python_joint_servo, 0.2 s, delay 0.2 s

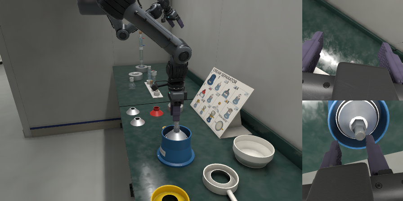R joints 1 77 -40 95 -52 -17 101, 286 -515 203, 0 -1 -100, -11 -99 1, 43. L joints 16 22 -12 116 24 -94 14, 574 334 501, 61 25 -75, 40 -92 2, 94. Torso joints 767. Base. Camera 18 -1290 642, 19 89 -41, 98 -21 -2
right.servo_j([0.025, 1.336, -0.703, 1.657, -0.913, -0.296, 1.759])
right.gripper.move(0.043)
left.servo_j([0.288, 0.390, -0.218, 2.028, 0.423, -1.637, 0.252])
left.gripper.move(0.094)
torso.move(0.767)
base.move(0.000, 0.000, 0.000)

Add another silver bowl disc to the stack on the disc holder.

right.servo_j([-0.031, 1.332, -0.714, 1.840, -0.892, -0.419, 1.938])
left.servo_j([0.288, 0.391, -0.219, 2.028, 0.423, -1.638, 0.253])
